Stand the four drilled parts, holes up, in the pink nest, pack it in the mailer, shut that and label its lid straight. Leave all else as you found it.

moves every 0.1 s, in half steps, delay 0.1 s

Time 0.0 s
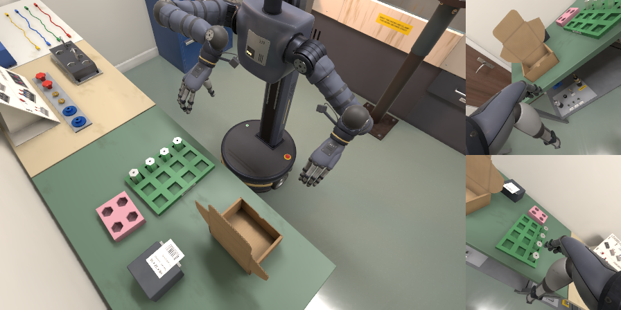C556 R470665421500600500427500431096t515488623i521606624m504606625r487607622l472604602e436628500 L568691367500600500573500569096t515512623i521394624m504394625r487393622l472396602e627696424

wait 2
Ri501500500r500489501l500498501
Ri502500500m501500500r500458494l502476507
Rm502500500r502436467l506446496
Rm502500500r503448447l507439468
Ri501500500r502476456l504462454
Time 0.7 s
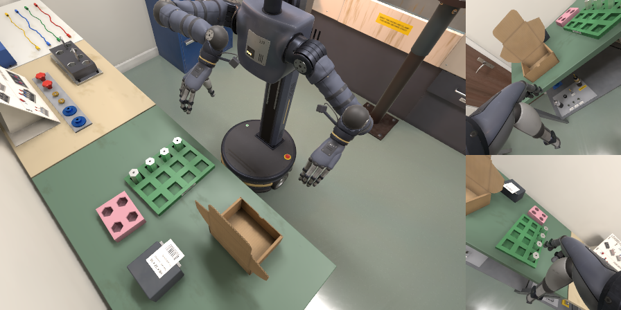C556 R470665421500600500427500431096t515488623i523605624m505606625r488563614l474578609e436628500 L568691367500600500573500569096t515512623i521394624m504394625r487393622l472396602e627696424

Rl502488463
Rl500500483
Rr500501495l501500494
Rr500501496
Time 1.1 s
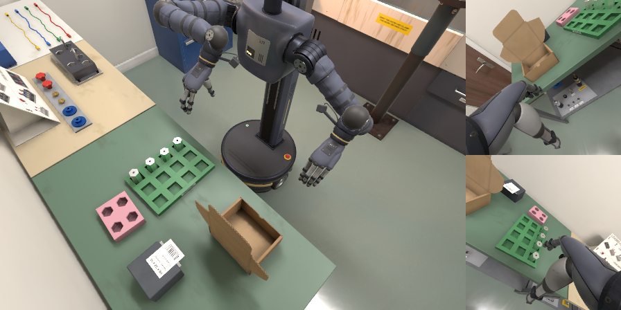C556 R470665421500600500427500431096t515488623i524605624m506606625r490539570l478539562e436628500 L568691367500600500573500569096t515512623i521394624m504394625r487393622l472396602e627696424

Li501500500r500511501l500502501
Li502500500m501500500r500542494l502524507
Lm502500500r502564467l506554496
Li502500500r503552448l507561468
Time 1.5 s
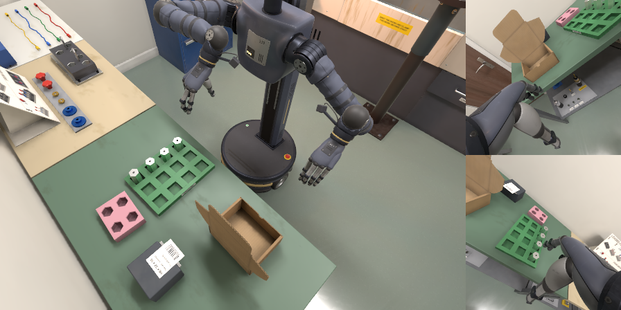C556 R470665421500600500427500431096t515488623i524605624m506606625r490540567l479539559e436628500 L568691367500600500573500569096t515512623i522395624m504394625r487409622l472402605e627696424

Lr502524456l504538454
Ll502512463
Lr500500495l500500483
Lr500499495l501500495
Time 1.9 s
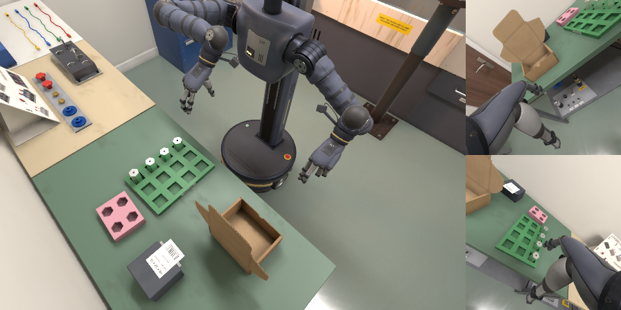C556 R470665421500600500427500431096t515488623i524605624m506606625r490540567l479539559e436628500 L568691367500600500573500569096t515512623i524395624m506394625r490460571l478461565e627696424

R500494500 L500494500r500499496
R500480500e500482500 L500480500l500500499e500482500
R500464500e500464500 L500464500r500500499l500500499e500464500
R500454503e500454500 L500452503e501454499
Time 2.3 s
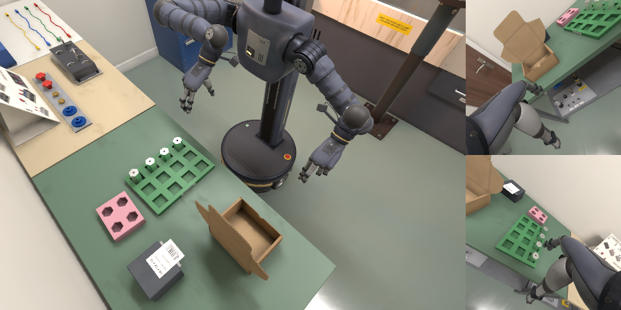C556 R470663421500600500427500431096t515488623i524605624m506606625r490540567l479539559e436626500 L568689367500600500573500569096t515512623i524395624m506394625r490460567l479461560e627694424

R500452503e501456501 L500452503e500454497
R500452500e500456500 L500454500e500456497
R500458500e500458500 L499458499e500460500
R500470500e499464499 L500468500e500466506
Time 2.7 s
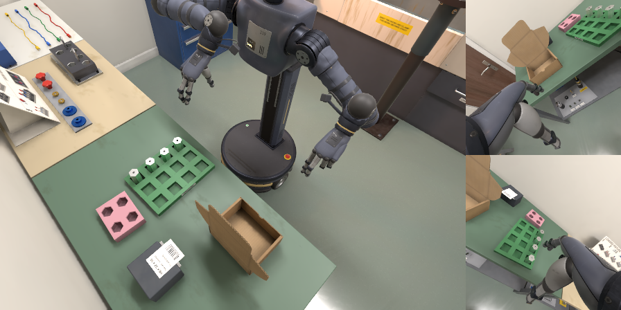C556 R470653421500600500427500431096t515488623i524605624m506606625r490540567l479539559e436616500 L568678367500600500573500569096t515512623i524395624m506394625r490460566l479461560e627684423

R500486500e497480500 Le500480508
hold
hold
hold
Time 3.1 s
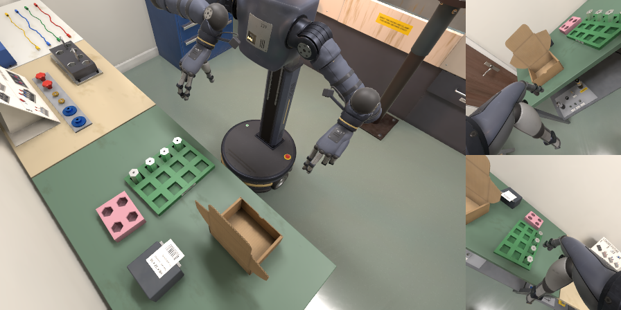C556 R470649421500600500427500431096t515488623i524605624m506606625r490540567l479539559e436611500 L568674367500600500573500569096t515512623i524395624m506394625r490460566l479461560e627679425

hold
hold
R501500501500500497500
R507504502499500493500
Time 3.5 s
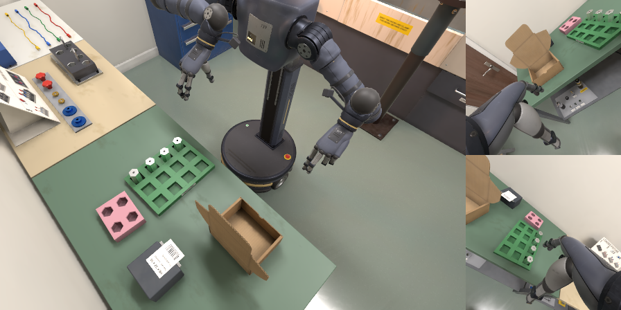C556 R470649421500600500428500431096t515488623i524605624m506606625r490540567l479539559e436611500 L568674367500600500573500569096t515512623i524395624m506394625r490460566l479461560e627680424

R514510503499502484500
R523514504498502474500e488512508
R531518504498502466500e485516511
R539518507496504457500e483526511
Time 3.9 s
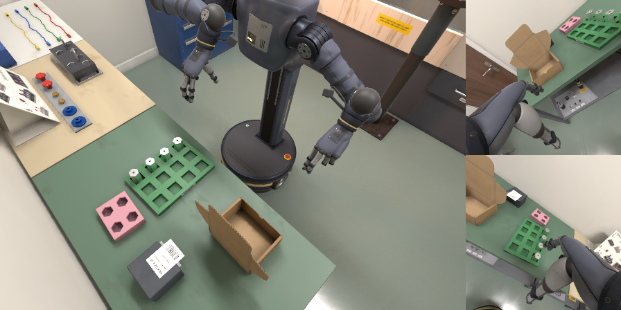C556 R474651421515599499427510432096t515488623i524605624m506606625r490540567l479539559e434613500 L568674367500600500573500569096t515512623i524395624m506394625r490460566l479461560e627679424

R548514510498508448500e477534516
R553508513498510439500e475536520
R559500516501514431500e474544522
R562488519504518422500e472550526
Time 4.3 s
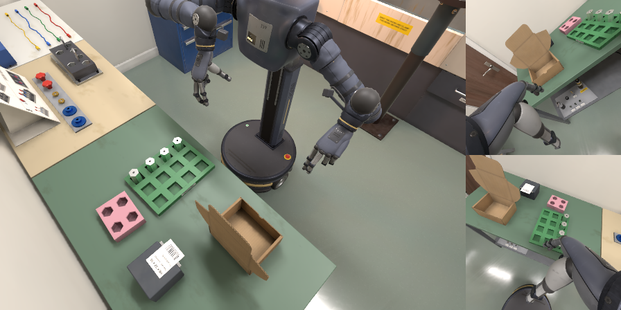C556 R487653424553585495433538436096t515488623i524605624m506606625r490540567l479539559e430620504 L568674367500600500573500569096t515512623i524395624m506394625r490460566l479461560e627680424

R559472522507522414500e470552533
R551456523512526407500e472554537
R540440523516528400500e473562541
R525426524522530395500e476566544
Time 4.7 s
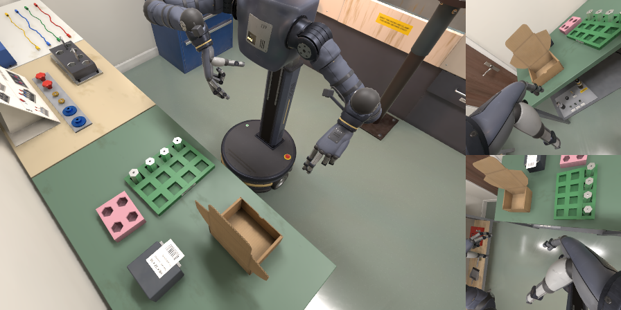C556 R499646427589544488457574448096t515488623i524605624m506606625r490540567l479539559e423631510 L568674367500600500573500569096t515512623i524395624m506394625r490460566l479461560e627680424

R502412520530532391500e477564551
R475406517537532387500e481568556
R448408515543532381500e483570564
R420416514548530379500e489572568
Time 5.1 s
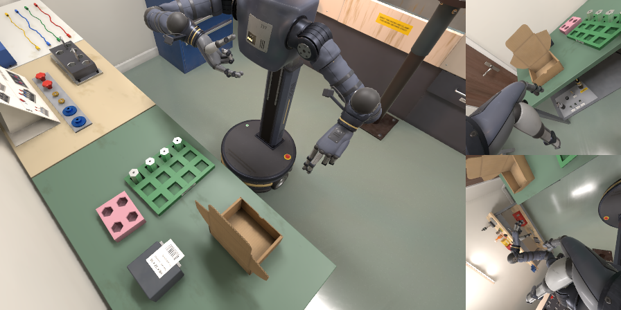C556 R501625431590472465518594471096t515488623i524605624m506606625r490540567l479539559e418644521 L568674367500600500573500569096t515512623i524395624m506394625r490460566l479461560e627680424

R393430512551526376500e493568572
R375450509554524373500
R361476512556520375500
R354502516554518376500
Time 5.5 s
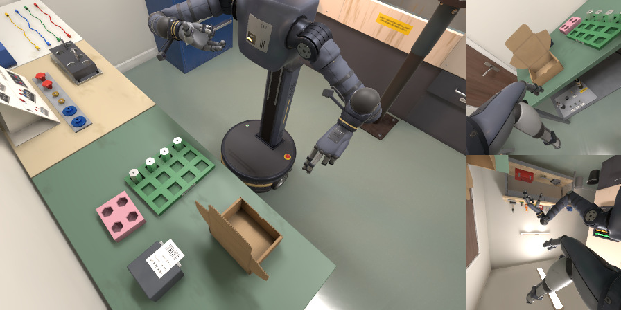C556 R477608432529435430586549490096t515488623i524605624m506606625r490540567l479539559e416658537 L568674367500600500573500569096t515512623i524395624m506394625r490460566l479461560e627680424

R354526519551518376500
R360550526550518380500
R371572532547520389500
R388588541543522397500e520526577
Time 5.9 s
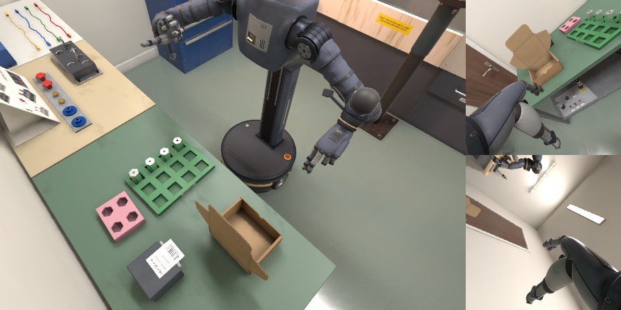C556 R440617436466478409588458478096t515488623i524605624m506606625r490540567l479539559e418667554 L568674367500600500573500569096t515512623i524395624m506394625r490460566l479461560e627680424

R406600549545524407500e523524574
R429608555545524420500e523514572
R450610563547522430500e522504567
R469610570548520440500e522498562 L500500500
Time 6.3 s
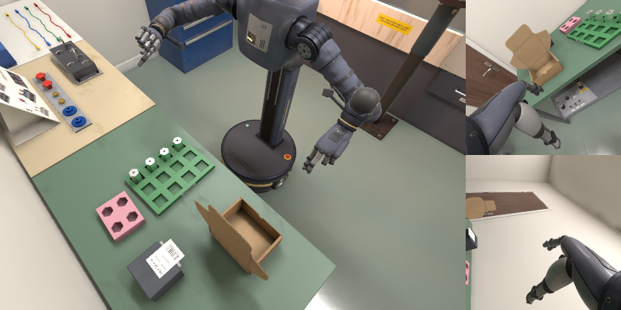C556 R420641447455536418540426445096t515488623i524605624m506606625r490540567l479539559e422670571 L568674367500600500573500569096t515512623i524395624m506394625r490460566l479461560e627679424

R489606573550516451500e519492559
R507598575551512458500e516486553
R520588577550508462500e515482546
R528576577548504469500e514482542
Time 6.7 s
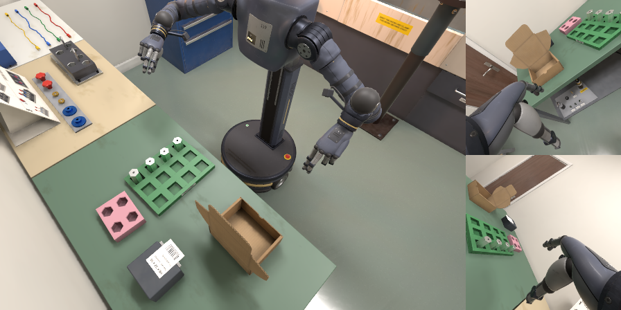C556 R419665464469577444507444418096t515488623i524605624m506606625r490540567l479539559e427669585 L568674367500600500573500569096t515512623i524395624m506394625r490460566l479461560e627679424

R535566576546500473500e511480536
R541556574543496476500e510480532
R543546570539494480500e509482527
R540538564533494483500e509484522
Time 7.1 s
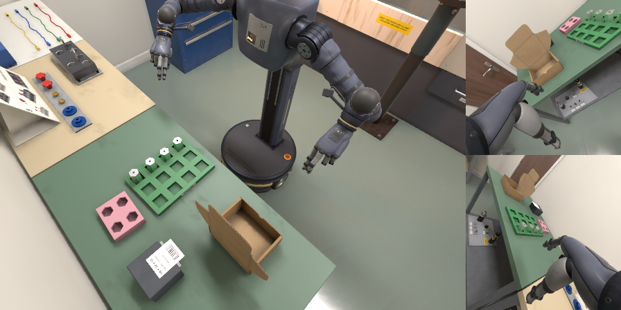C556 R428680482486595473500473404096t515488623i524605624m506606625r490540567l479539559e430665593 L568674367500600500573500569096t515512623i524395624m506394625r490460566l479461560e627679424

R536528557529494484500e506484516
R531520548526494487500e504486513
R524514538522494491500e501490510
R519510529516496494500e501492507
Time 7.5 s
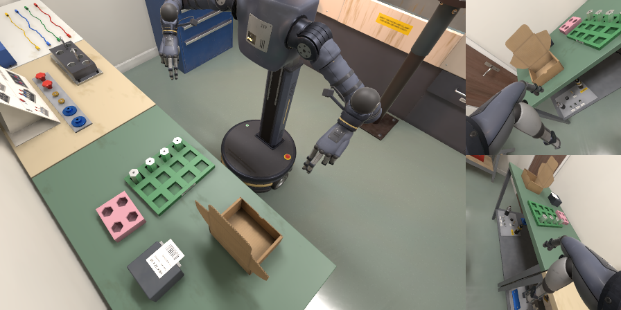C556 R436686495497600494502494400096t515488623i524605624m506606625r490540567l479539559e432661598 L568674367500600500573500569096t515512623i524395624m506394625r490460566l479461560e627679424

R512506519510498496500e501496504
R505504509506498497500e500500503
Re499502499
R500500500
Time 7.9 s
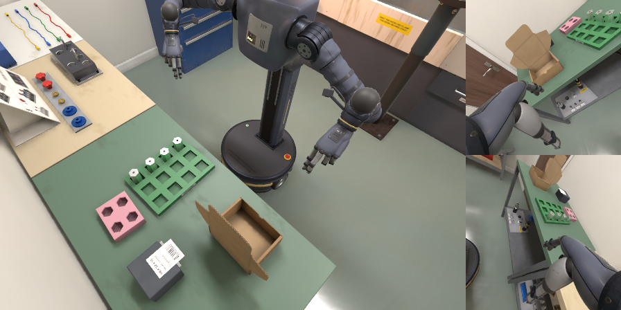C556 R439687498500600500504500400096t515488623i524605624m506606625r490540567l479539559e432660599 L568674367500600500573500569096t515512623i524395624m506394625r490460566l479461560e627679424

hold
hold
B500500502
B500500510
B500500522
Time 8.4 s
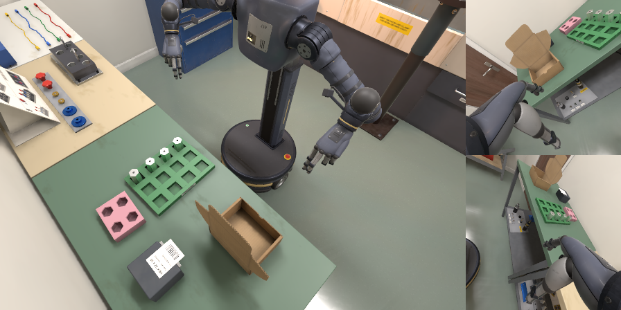C556 R439687498500600500504500400096t515488623i524605624m506606625r490540567l479539559e432660599 L568674367500600500573500569096t515512623i524395624m506394625r490460566l479461560e627679424

L503500500 B500500534
B500500544
R501498499 B500500554
L503500500 B500500562
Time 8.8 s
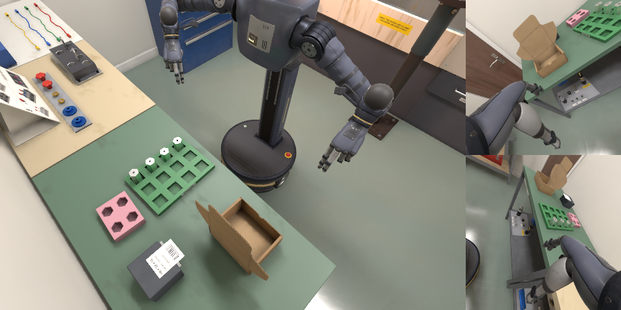C556 R442687488500600500514500401096t515488623i524605624m506606625r490540567l479539559e425660588 L583674370500600500566500575096t515512623i524395624m506394625r490460566l479461560e636679432

R501500499 B500500569
B500500573
R501500499 B500500576
B500500577
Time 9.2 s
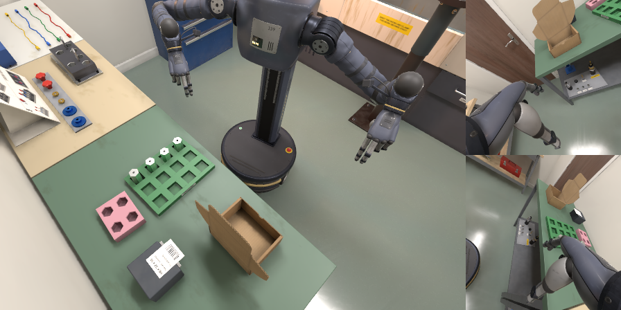C556 R451687467500600500534500406096t515488623i524605624m506606625r490540567l479539559e414660561 L614674381500600500549500587096t515512623i524395624m506394625r490460566l479461560e652680453

B500500576
B500500573
B500500568
B500500562
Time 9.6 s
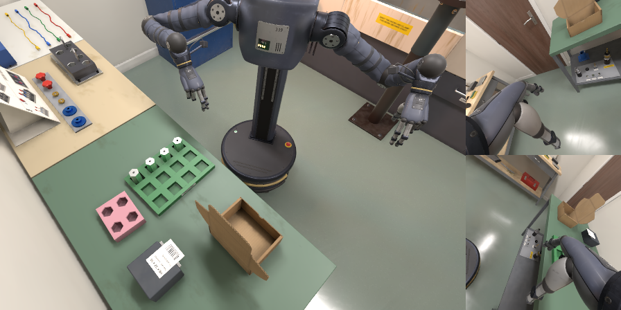C556 R466687447500600500554500416096t515488623i524605624m506606625r490540567l479539559e409660529 L644674400500600500528500596096t515512623i524395624m506394625r490460566l479461560e665680479

R499500501 B500500553
B500500544
L497500500 B500500533
B500500522
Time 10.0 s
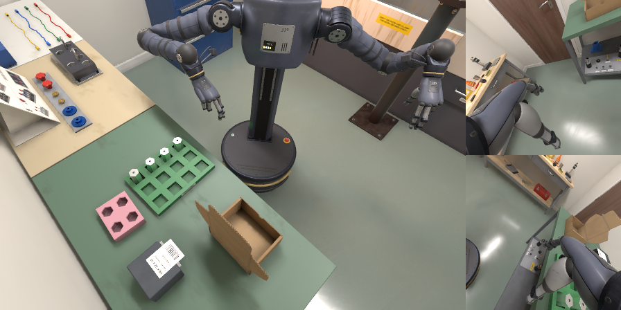C556 R480687435500600500568500426096t515488623i524605624m506606625r490540567l479539559e410660507 L664674418500600500511500599096t515512623i524395624m506394625r490460566l479461560e671680499

R499500501 B500500510
L497498497 B505500502
R497500500 B515500499
B528500499
